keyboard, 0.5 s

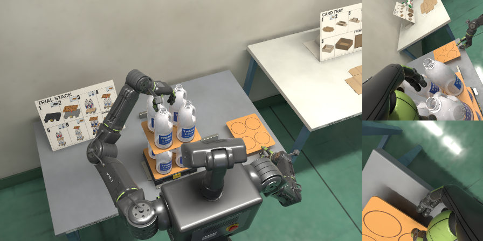R 513 1629 1063, -36 31 88, 12 95 -28, 29, tips 15 25 125, 23 69 126, 6 69 125, -10 40 66, -21 39 60. L -28 1107 936, 0 100 0, -78 0 -63, 52, tips 15 -13 124, 23 -80 125, 6 -80 125, -10 -40 66, -21 -40 59. Base. Camera 1684, 3 79 61, 100 -4 0

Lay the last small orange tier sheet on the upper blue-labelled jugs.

R> a11 f6 w30 x14 thumb 0 8 0 index 0 -8 0 middle 0 -8 -1 little 0 0 -1
